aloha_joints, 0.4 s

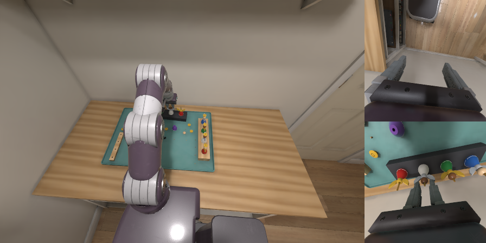R joints 88 45 16 80 -6 19 11, 67 -732 912, -3 -34 -94, 100 -7 0, 24. L joints -16 3 28 95 0 54 16, 404 88 1075, 0 0 -100, 0 100 0, 94. Torso joints 727. Base. Head -86 52. Camera -54 -78 1596, 4 -61 -79, -100 -7 0
[-0.281, 0.047, 0.483, 1.665, 0.001, 0.947, 0.281, 1.00, 1.544, 0.777, 0.287, 1.390, -0.108, 0.338, 0.189, 0.25, 0.727, 0.000, 0.000, 0.000, -1.499, 0.909]

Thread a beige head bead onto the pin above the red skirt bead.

[-0.281, 0.047, 0.484, 1.665, 0.001, 0.946, 0.280, 1.00, 1.546, 0.719, 0.277, 1.419, -0.104, 0.378, 0.189, 0.31, 0.727, 0.000, 0.000, 0.000, -1.497, 0.909]
